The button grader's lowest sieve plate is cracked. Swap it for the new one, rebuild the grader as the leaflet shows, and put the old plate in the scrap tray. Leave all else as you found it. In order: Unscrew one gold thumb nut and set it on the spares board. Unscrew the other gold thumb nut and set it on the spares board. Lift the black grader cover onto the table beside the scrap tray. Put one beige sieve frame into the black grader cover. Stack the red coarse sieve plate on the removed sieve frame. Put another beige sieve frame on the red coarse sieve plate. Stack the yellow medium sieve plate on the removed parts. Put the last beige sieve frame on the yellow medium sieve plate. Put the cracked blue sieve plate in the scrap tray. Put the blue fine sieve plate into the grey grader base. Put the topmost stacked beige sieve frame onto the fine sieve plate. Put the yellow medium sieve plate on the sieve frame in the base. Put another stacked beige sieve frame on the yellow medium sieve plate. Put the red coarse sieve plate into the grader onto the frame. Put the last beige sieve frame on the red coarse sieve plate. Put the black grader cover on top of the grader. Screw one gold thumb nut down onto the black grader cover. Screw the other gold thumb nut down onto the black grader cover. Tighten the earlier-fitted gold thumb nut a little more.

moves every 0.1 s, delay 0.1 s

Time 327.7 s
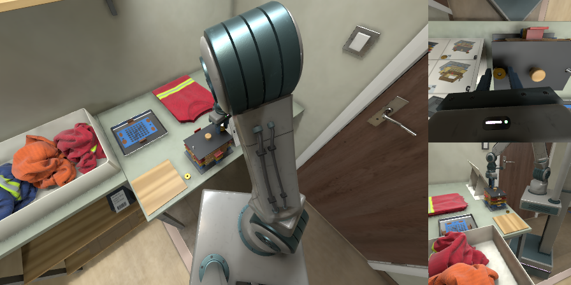C557 R508644362501600499434500425036e510526297 E506557

R501501500500444500500
R500501500500444500500
R500501500500444500500
R500501499500444500500
R501500499500444500500
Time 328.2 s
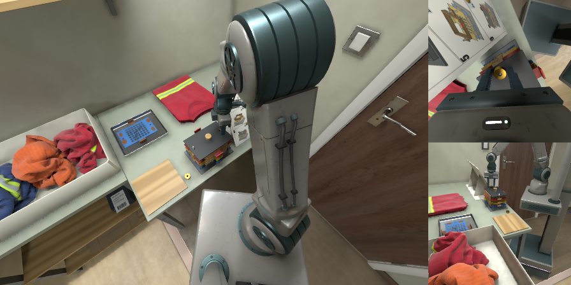C557 R509644362501600501527501404036e517525299 E506557

R501500500500444500500
R500500501500445500500
R500500501500445500500
R500500500500444500500
R500500500500444500500
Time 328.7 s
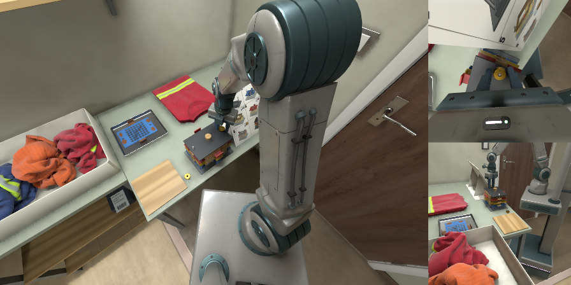C557 R509644362500600502595501470036e523524301 E506557

R500500500499444500500
R500501500499444500500e506500504
R500500500500444500500
R500500500500445500500
R500500500500445500500
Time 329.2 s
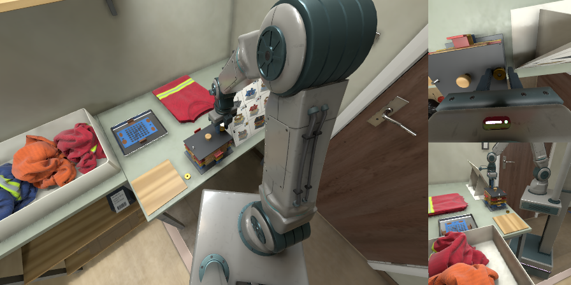C557 R510644362499600500576501565036e528524302 E506557

R500500500500444500500
R500500499500444500500
R500500499500444500500
R500500500500444500500
R500501500500444500500
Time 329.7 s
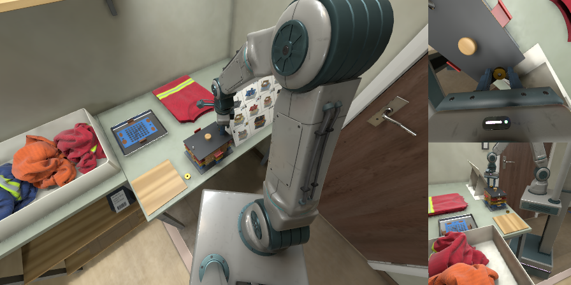C557 R509644363499600499487501599036e533524304 E506557

R501500500500445500500
R501500500500445500500
R500500500500444501500
R500500500500444501500
R500500500500456500500
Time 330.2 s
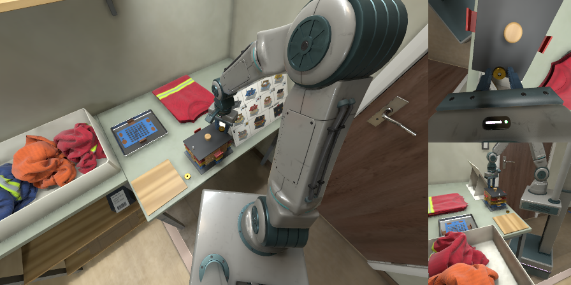C557 R508644363500600499409500542036e539525306 E506557

R500500500500477500500e501501501
R499500500
hold
hold
R501500500500501500496
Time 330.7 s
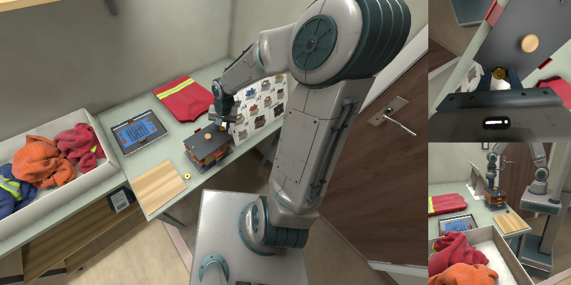C557 R508644363500600499401500513036e540525307 E506557

hold
R500500500500500500496
hold
R500500500500500500496
hold
hold
